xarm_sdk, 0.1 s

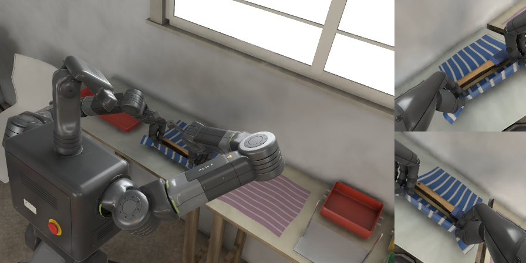R 470 -104 830, -16 14 -98, 99 7 -15, 0, tips 14 40 124, 21 51 126, 4 50 125, -12 47 122, -28 49 109. L 476 70 828, -16 -14 -98, -98 9 15, 0, tips 15 -39 124, 22 -51 126, 4 -50 125, -12 -47 122, -28 -49 109. Base. Camera -319 -608 1757, 65 41 -64, 58 -81 7
right.set_servo_cartesian([470.4, -104.4, 829.8, -171.5, -8.6, 92.9])
right.set_gripper_position(0)
right.move_thumb(14.2, 40.0, 124.0)
right.move_index(20.7, 50.9, 125.7)
right.move_middle(3.6, 50.0, 124.9)
right.move_ring(-12.5, 47.0, 122.0)
right.move_little(-27.7, 48.7, 109.2)
left.set_servo_cartesian([476.4, 69.5, 828.1, 171.4, -8.5, -94.2])
left.set_gripper_position(0)
left.move_thumb(15.0, -39.2, 124.2)
left.move_index(22.4, -50.7, 125.8)
left.move_middle(4.5, -50.1, 124.5)
left.move_ring(-12.2, -46.9, 121.6)
left.move_little(-27.6, -48.7, 109.3)
base.move(0.0, 0.0, 0.0)

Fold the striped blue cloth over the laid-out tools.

right.set_servo_cartesian([470.5, -104.9, 829.5, -171.5, -8.7, 92.9])
right.move_thumb(16.6, 52.2, 119.8)
right.move_index(19.8, 40.7, 121.7)
right.move_middle(3.9, 47.4, 123.6)
right.move_ring(-12.5, 47.4, 122.0)
right.move_little(-27.5, 49.0, 109.2)
left.set_servo_cartesian([476.6, 69.7, 827.9, 171.5, -8.5, -94.2])
left.move_thumb(16.5, -52.9, 119.2)
left.move_index(19.6, -41.0, 121.9)
left.move_middle(4.6, -47.6, 123.3)
left.move_ring(-12.2, -47.6, 122.0)
left.move_little(-27.7, -49.5, 109.3)
base.move(0.0, -0.1, 0.0)
